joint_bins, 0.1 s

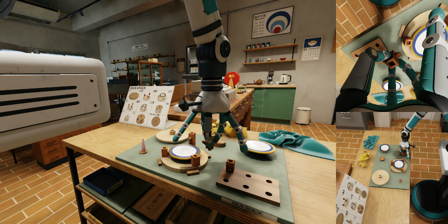R joints 19 32 122 0 26 -29, 471 -140 135, 0 0 -100, 99 16 0, 20, tips 0 -18 146, 100 -33 140, 10 15 146, -11 15 146, -89 -29 145. Torso joints 849. Base. Camera 40 -279 325, 81 54 -22, 55 -84 -4

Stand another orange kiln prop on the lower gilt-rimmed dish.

126 128 128 129 128 144 8 128 128 128 128 128 128 129 128 128 128 128 128 128 128 128 128 128 128 128
